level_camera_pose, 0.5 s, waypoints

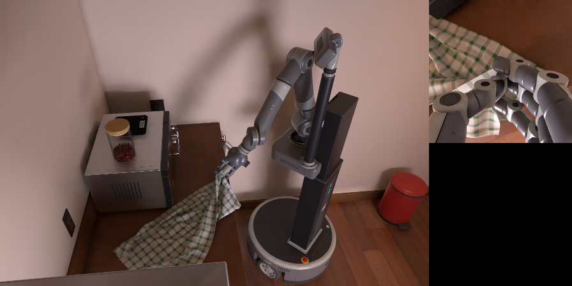R 20 1148 1141, -56 83 -5, 37 31 88, 0, tips 0 -6 176, 30 -2 175, 0 15 181, -30 0 175. Camera 2166, -1 64 77, 100 1 0
R505787535444583495537531588000t500500500i500500500m500500500r500500500

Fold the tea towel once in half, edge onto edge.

R505787536444583500539527588000t500511494m500486494
